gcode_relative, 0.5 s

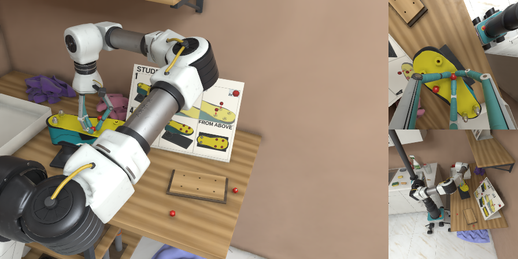R 503 37 182, 0 0 -100, -51 86 0, 13, tips 0 -13 198, 12 4 199, -11 8 199. Camera -238 -471 840, 78 19 -60, 29 -95 8

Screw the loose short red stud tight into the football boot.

G91 G1 X0.1 Y-0.1 Z0.0 A0.0 B0.0 C-6.5 S28.0
M100 (index) -2.5 3.8 0.0
M100 (middle) -1.3 -2.1 -0.1
